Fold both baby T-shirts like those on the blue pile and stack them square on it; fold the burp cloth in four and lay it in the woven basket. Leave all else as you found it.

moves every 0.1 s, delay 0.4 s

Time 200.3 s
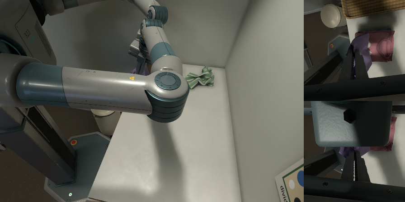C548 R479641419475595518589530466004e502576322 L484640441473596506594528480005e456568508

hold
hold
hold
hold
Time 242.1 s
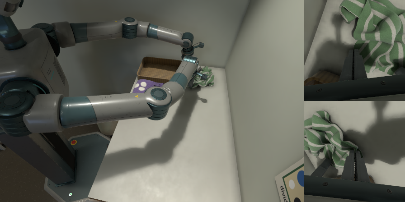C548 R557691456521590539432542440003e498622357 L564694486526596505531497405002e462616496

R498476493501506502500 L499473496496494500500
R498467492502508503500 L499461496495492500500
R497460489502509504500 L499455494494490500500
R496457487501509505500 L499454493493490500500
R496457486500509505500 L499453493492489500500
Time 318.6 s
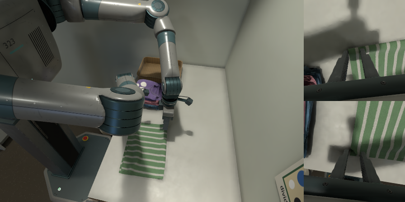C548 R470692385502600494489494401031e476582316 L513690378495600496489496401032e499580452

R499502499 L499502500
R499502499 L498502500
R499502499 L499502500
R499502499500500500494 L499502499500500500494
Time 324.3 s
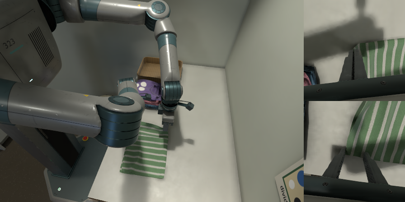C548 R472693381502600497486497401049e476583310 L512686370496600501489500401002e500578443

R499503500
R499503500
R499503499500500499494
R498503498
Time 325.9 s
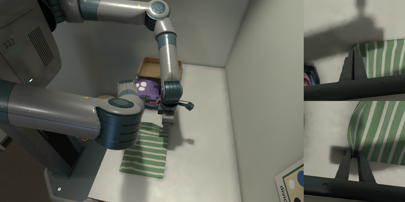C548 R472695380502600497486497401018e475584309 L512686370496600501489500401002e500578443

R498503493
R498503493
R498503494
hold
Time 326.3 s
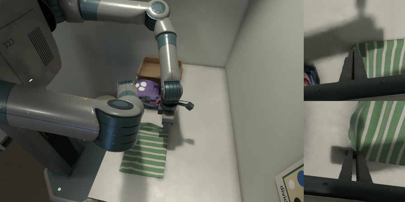C548 R472695379503600497486498401009e475584308 L512686370496600501489500401002e500578443

hold
hold
R498500496 L499498498
R498496494 L499497495
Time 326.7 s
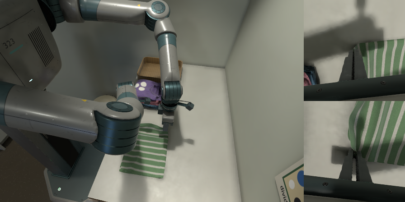C548 R471695377503600498486498401009e475584306 L512686370496600501489500401002e500578443

R498492491 L499495492501500499500
R497488489501501499500 L498493489
R496483485502500499500 L497489485502500499500
R495480483503500499495 L496485482503500500500
R495480481504500499500 L496482479504500499500e500491471
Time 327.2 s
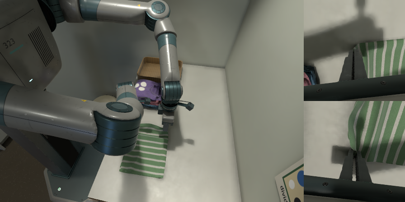C548 R471694376503600498486498401007e475583305 L512686370496600501489500401002e500578443

R494481480505500499500 L497481478504500499500e499488470
R495481479505500499500 L496481477504501499500
R495480480505500499500 L497480477504501499500
R496479481505500499500 L496481478504501499500
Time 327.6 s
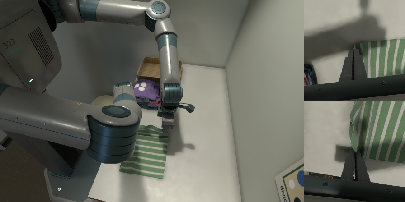C548 R471689372504600500485500401003e474579298 L511683365497600503489503401002e500576437

R497477481505500499500 L497479479504501499500
R497478480504500499500 L497480480504501499500
R496482480504500499500 L497483480505501499500
R495490480504500500500 L497490479505501499500
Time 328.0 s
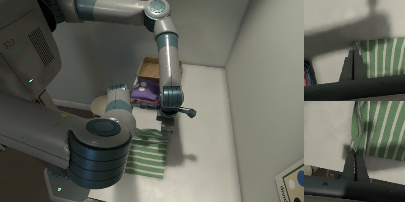C548 R469682364505600506485507401003e471574286 L511676357498600508488508401002e500572427

R497497480505500500500e482496468 L496498478505500499500
R497504480505500499500 L496506478505500499500
R497510480506500499500 L497513478505500498500
R496514481506500499500 L497517478505501498500
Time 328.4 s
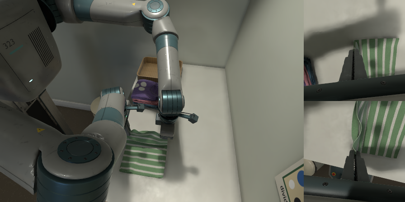C548 R468674357507599512486513402003e466569273 L510669349499599514487514402002e498569417

R497516481506500499500 L497519479506500498500
R497517482505500498500 L497519480506500499500e479523459
R498516483505500498500 L498519480505501499500e477523461
R498515484505500498500 L497517481504501498500e477525464
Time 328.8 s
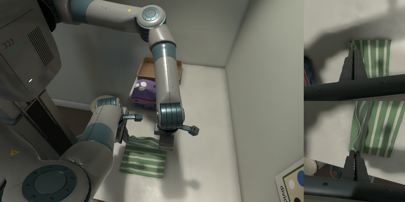C548 R467675349507598518486519403003e459570262 L509671341500598520487520403002e495572404

R498514484505500499500 L496516482504501498500e475529467
R497513485504500499500 L494514483504501498500
R496511487504500499500e480512483 L494512485504501499500
R497508491503500499500e482513486 L497508487e475521474
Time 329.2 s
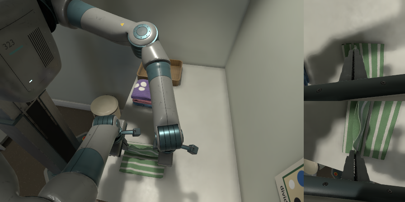C548 R466681342509596525486526404003e451575252 L508678332501596528487528405002e488579390

R498506494e486512489 L498507492502501499500e479521482
R500503498e492507495 Le488515491
hold
L500499502
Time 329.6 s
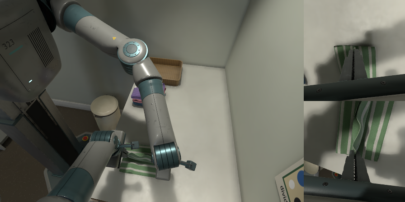C548 R466686336510595531487532406003e443579245 L507684326502594533486533407002e479588379

hold
hold
hold
hold
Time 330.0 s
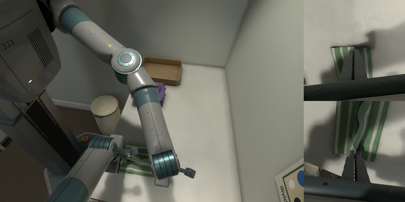C548 R466688334510594532487533407003e440582242 L507686323503594535486535407002e474593375

R499499502 L499499503
R499499503
L499498503
hold
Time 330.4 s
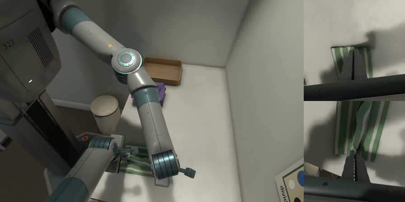C548 R466688334510594532487533407003e440582242 L507686323503594535486535407002e474593375

hold
hold
R498501499503500499500 L499501499498500498500
R497503497506500499500 L499504496497501496500
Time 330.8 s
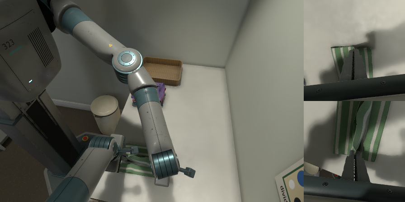C548 R466688335510594532487533407003e440582242 L507686324503594535486535407002e475593375

R496506495508500499500 L499507494497501493500
R496507493509499498500 L498508492498502491500
R495507493509499498500 L498508491499502490500e491510492
R495506493509500498500e477508485 L499507491500502490500e488516493
R496504494507500498500e478509487 L499506493500501491500e488521494
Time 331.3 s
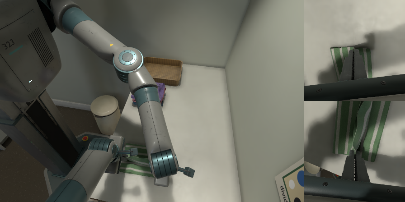C548 R465689334511593535487536408003e438583241 L507687323505594533486533407002e476593376

R497503495506500498500e481508490 L500504496501501492500e489521497
Re489504494 L500501498e491514498
L500500500
hold
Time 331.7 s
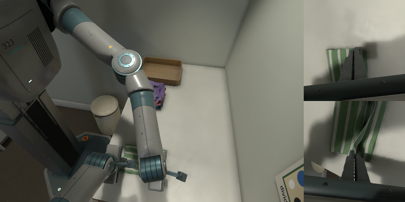C548 R464691331513589545488546412003e430585235 L506690319517593531488534407002e474595375

hold
hold
R497500501500500501514 L499499501499500499505
L498499501499501499513
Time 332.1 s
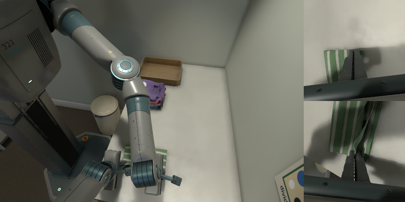C548 R464692330514586550489551415003e424587232 L506691318523592532490535407002e471601374

R498500500499500501500 L498498501499501500500
R499499500498500500508 L499498501499500500508
R499497499497500501500 L499496500498500501500
R499494496495500501506 L498493499496500502505
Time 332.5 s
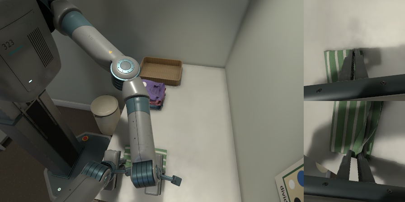C548 R464692330514586550489551415017e424587232 L506691318523592532490535407015e471601374

R498487493492500502500 L496488497495500505500
R498481492489500502506 L496483496493500507506
R497480493486500503500 L495482496492500509500
R497483495484500503507 L497485499491499509508
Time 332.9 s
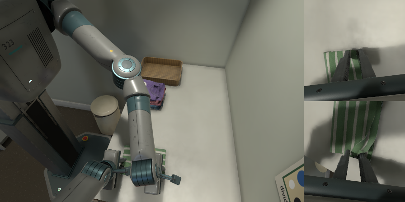C548 R464691329513587548488550414030e424587232 L506691317523592530489533406029e472601376

R498488497482500504500 L498489501490499509500
R498491500481500504505 L500492502490500509506
R498493500482500504500 L501495503490500509500
R498495501484500503500 L500497503492500507500
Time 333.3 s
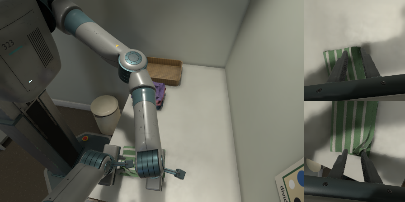C548 R463686326511593536487537408043e427582233 L505685315515596522487524404043e477598381

R499497500489500502500 L499498502495500505500
hold
L499499501
hold
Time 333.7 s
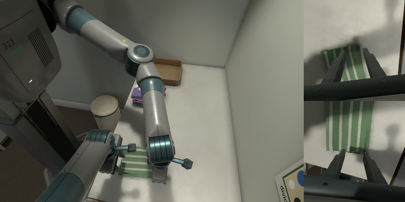C548 R463683325506599514486515402048e439578241 L505683316504599510485511402048e483597389

hold
hold
hold
R499500502 L500499502
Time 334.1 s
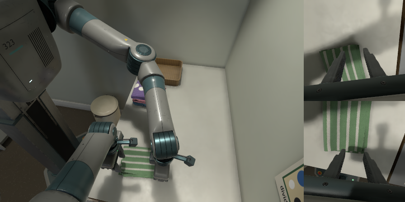C548 R462682325505600507485508401048e445577246 L505683316501600507485507401048e484598392

R499500502
hold
hold
R500503500500499500500e500499499 L499503503500497500500
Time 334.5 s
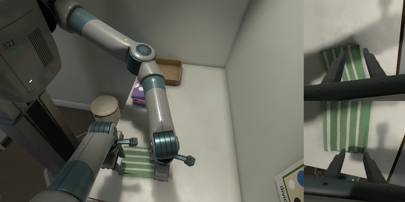C548 R463682325505600507485508401048e445577246 L505683316501600507485507401048e484598392

R500507498500498500500e500499499 L499508504500494500500
R500511496500497500500 L498512504501492500500
R499512495500497500500 L498514503501491500500
R499511496501497500500 L497513502501491499500
R499509497501497500500 L498511502501492499500
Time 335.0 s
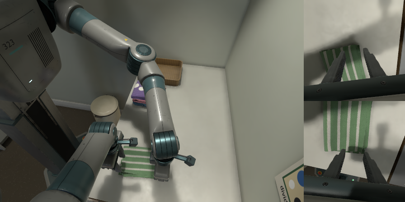C548 R463683325505600507486508401048e445577247 L506683316501600507486508401048e484598393

R499506499 L497507502
L498503502500498500500
hold
hold
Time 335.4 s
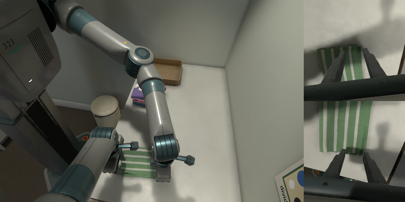C548 R463687324505600508489509401048e444578246 L505688317500600509497509400048e483601392

hold
hold
hold
R499499500 L499498500
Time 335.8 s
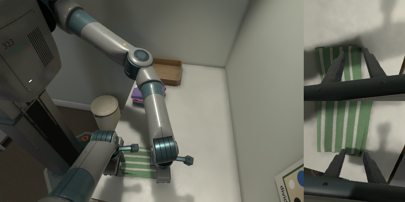C548 R463689323504600509491509401048e444579246 L505690317500600509501509400048e482603391

hold
R499498500 L499498500
hold
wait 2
R499500501
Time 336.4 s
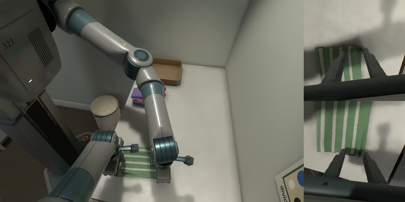C548 R463689323504600509491509401048e444579246 L505690317500600509501509400048e482603391

R499504501499500499500 L500502501
R500508501 L500504501
R500510501 L501506501
R501510500 L501506501
R501507500 L501506502
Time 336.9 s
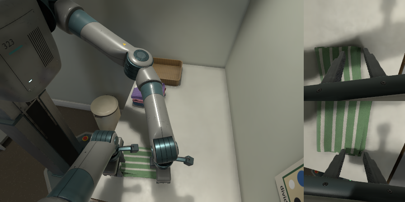C548 R463689323504600509491509401048e444579245 L505690317500600509501509400048e482603391

R500505501 L499504502
R499503502 L499503502
R499503502 L499503502
R499502501 L499503502
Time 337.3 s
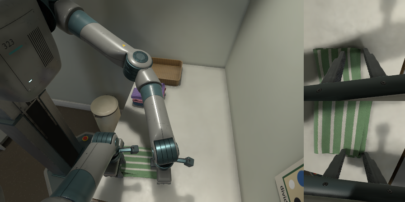C548 R463692323505600508491508401048e444582246 L505692317500600509501509400048e481604390

R500502501500500500492 L499503502499500500494
R500503502 L499503503500500500500
R500503504501500500490 L499503505501500500494
R500503505 L500502506502500499500
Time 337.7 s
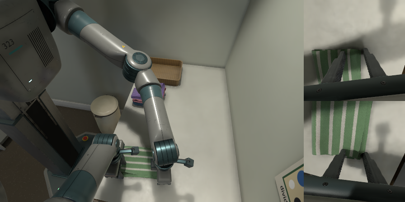C548 R463694323505600508491508401048e444583247 L506694317500600509501509400048e480605390

R500502505502500500492 L500502507503500499492
R500502506502500500500 L500502508
R499501506503500500493 L500502508503500500494
R499501506503500499500 L500502509504500500500
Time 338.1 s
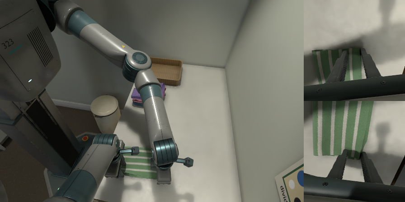C548 R463695323505600508491509401037e444583247 L505694317500600509501509400036e480605390

R499502506504500499494 L500502508505500499493
R499501506504499499500 L500502509506500499500
R499501506505499499493 L500502507505500499493
R499502506505500499500 L500502508506500499500
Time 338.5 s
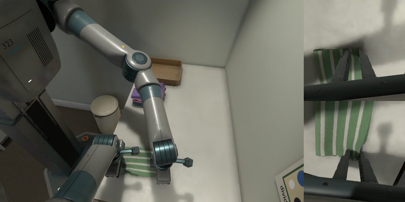C548 R464695324506599511491511401023e444584246 L505694318501599511501511401024e480605390

R499502505505500500496 L500501507505500498496
R498502505505500500500 L500501506505500498500
R498501504505500500500 L499502505504500498500
L499502503503500499495
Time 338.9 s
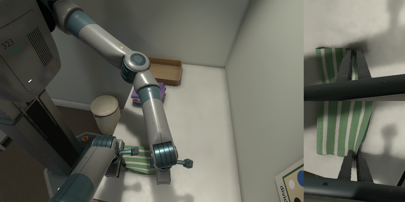C548 R464694326507599516492516402011e442585245 L506694320501599517501517401012e479604387

hold
R498502503 L500502502
hold
hold
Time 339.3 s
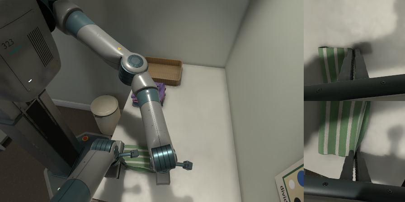C548 R464694327508597522492522403006e439585243 L506694321503597522501522403006e477604384

hold
R498502502
hold
hold
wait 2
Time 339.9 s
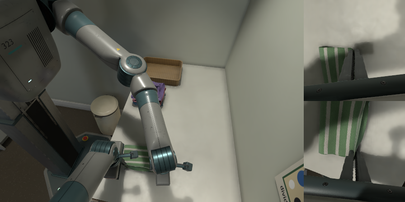C548 R464694327508597523492523403006e438586242 L506694322503597524501524403004e476604383

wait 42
R498498503 L499497504
R498493505 L499492505
R498485508 L500485507499500500500
R498479509501500500495 L500479508498500500500
R499477511 L499477510
R500478512 L499478512498500500500
R501479514500500501500 L500479512498501501500
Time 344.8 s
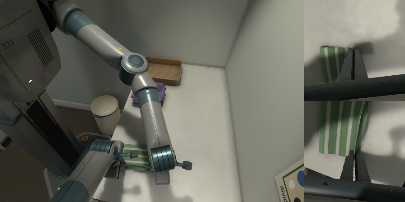C548 R464693328508597523492524403005e439585242 L506693322503597524501524403004e477604384

R501480515500501501500 L501480512498501501500
R500484513 L500483512498501501500
R500488511500501500500 L499488512499501501500
R499493507 L499492508
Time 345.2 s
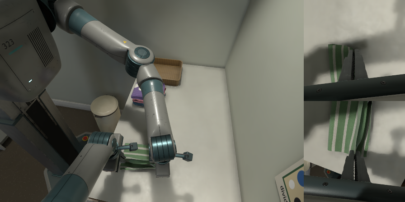C548 R464685332508597524492524403004e440582242 L506685326504598521501521402004e483600392

hold
hold
hold
hold
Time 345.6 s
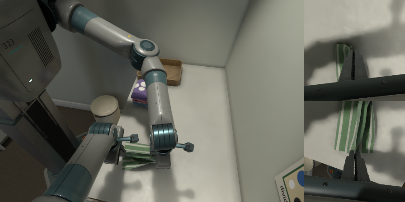C548 R464680336507597523490524403004e443579245 L506680330503598519500519402004e488598399

hold
R500505501500499500500 L499501501
R500510500499498499500 L499502501
R501517499499496499500e504505504 L499503500
R502519498498495499500e505506505 L500503500
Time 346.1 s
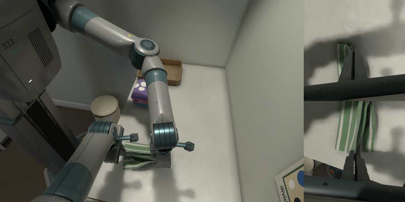C548 R464680336507597524490524403004e443579245 L506679330502598519500519402004e488597399

R504520498498495499500e506507507 L500504499
R504519497497496499500 L499503499
R504516496497496500500 L498503499
R502512495496497500514 L498502500
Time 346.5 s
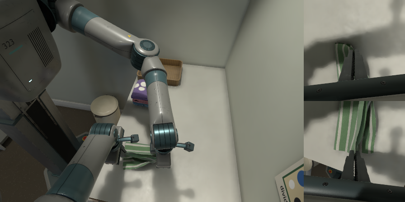C548 R465683336507597523493524403004e444580246 L506680330502598519500519402004e488598399

R501507496496498500509 L499501500
R500503497496499500516
R500499498496500500500
R499498497496500501519
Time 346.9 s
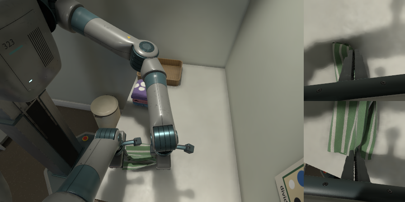C548 R466690334507598521498521402004e446583248 L506682329502598519500519402004e487599398

R499498496495500501500
R499498493494500501510
R499498493494500501500
R499498493494500501500
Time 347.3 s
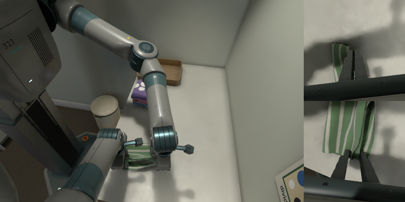C548 R467692333506599516500516401028e448583250 L506682329502598519500519402004e487599398

hold
R500499498
hold
hold
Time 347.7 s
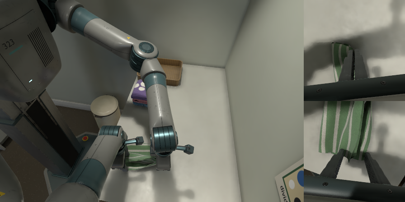C548 R467692330505599510500510400056e450582252 L506682329502598519500519402004e487599398

hold
R499499501
hold
R498500501
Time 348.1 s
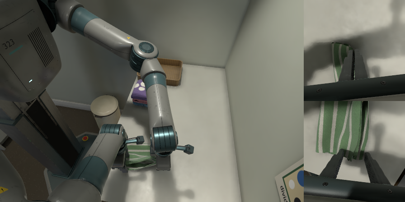C548 R467692329504600507500507400056e451581253 L506682329502598519500519402004e487599398

R498502500
R497504500
R497505499
R497505500
R498504500
R499504501
R499504501
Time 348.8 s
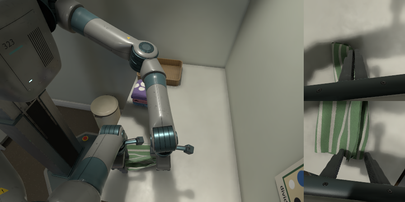C548 R466693329504600507500507400056e450582253 L506682329502598519500519402004e487599398

R499503502500500500493
R499502503
R499502505500500500488
R499502505
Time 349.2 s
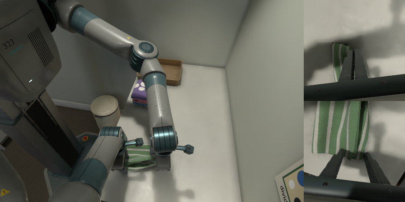C548 R466694328504600507500507400056e450583253 L506682329502598519500519402004e487599398

R499502505500500500490
R499502506501500500500
R499502505501500500495
R499502506501500500500
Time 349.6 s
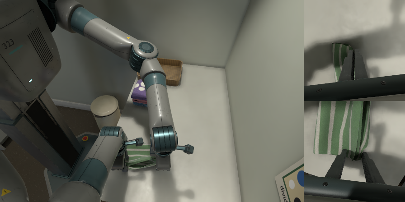C548 R466695330504600508500508400042e450584253 L506682329502598519500519402004e487599398

R499502505501500500492
R499502506502500500500
R499502505502500500493
R499502506502500499500
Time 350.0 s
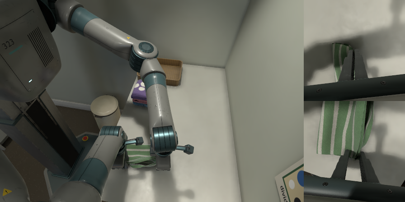C548 R466694331505599509500509400027e450584253 L506682329502598519500519402004e487599398

R499502506502500499492
R499501506502500499500
R499503505502500500495
R499503504501500500495
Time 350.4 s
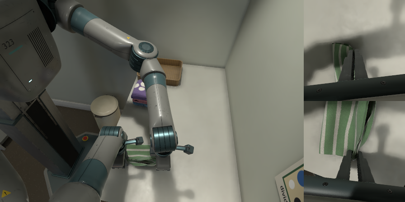C548 R466694333505599512500512401015e450585253 L506682329502598519500519402004e487599398

R499503503501500500495
hold
R499504502
hold
